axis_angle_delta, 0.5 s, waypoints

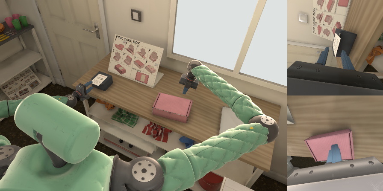R 807 -428 149, 4 17 -99, -25 -95 -17, 0. L 879 220 88, 91 -39 -13, -12 6 -99, 40. Base. Camera -230 -282 1136, 70 8 -71, 10 -99 -1

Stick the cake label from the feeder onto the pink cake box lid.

right position: 0.0 -0.1 -0.1; rotation: -0.34 0.94 0.01 0.1
left position: 2.7 -1.4 -1.2; rotation: -0.44 -0.90 -0.02 5.8; gripper: 0.0
base: 0.0 0.0 0.0
